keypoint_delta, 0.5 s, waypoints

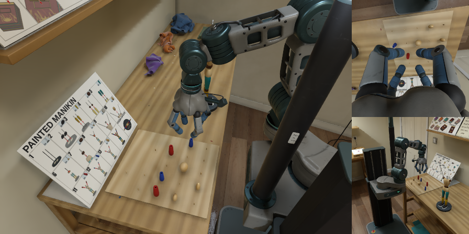R 44 549 539, 1 100 0, -92 1 -39, 47, tips 0 -33 158, 33 0 157, 0 33 157, -33 0 157. Base. Camera 758, 0 68 73, 100 0 0

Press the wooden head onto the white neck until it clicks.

R486637465494500499502499503t500499500i500500500m500500500r500500500 B500500500
